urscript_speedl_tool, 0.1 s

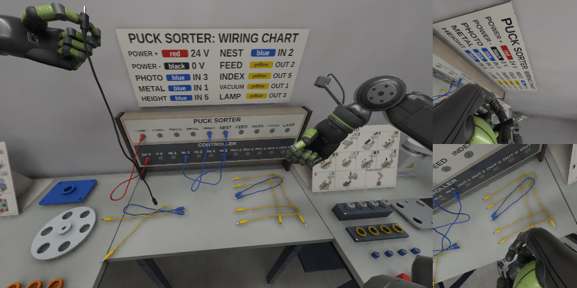R 188 275 313, -82 49 -29, 31 82 48, 14, tips 17 27 106, 17 67 108, 7 43 74, -10 40 66, -21 40 59. L -231 -15 355, 96 -27 -6, -20 -54 -82, 0, tips 18 -35 106, 19 -56 108, 6 -45 63, -10 -43 56, -22 -42 51. Base. Head -17 36. Camera 604, 0 59 81, 100 0 0

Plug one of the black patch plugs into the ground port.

speedl(in_tool([0.000, 0.000, 0.000, 0.00, 0.00, 0.00]), a=5) # right
rq_move(218) # right
set_thumb([0.000, 0.000, 0.000]) # right
set_index([0.000, 0.000, 0.000]) # right
set_middle([0.000, 0.000, 0.000]) # right
set_ring([0.000, 0.000, 0.000]) # right
set_little([0.000, 0.000, 0.000]) # right
speedl(in_tool([0.000, 0.000, 0.000, 0.00, 0.00, 0.00]), a=5) # left
rq_move(255) # left
set_thumb([0.000, 0.000, 0.000]) # left
set_index([0.000, 0.000, 0.000]) # left
set_middle([0.000, 0.000, 0.000]) # left
set_ring([0.000, 0.000, 0.000]) # left
set_little([0.000, 0.000, 0.000]) # left
set_base([0.000, 0.000, 0.00])
set_head([0.00, 0.00])
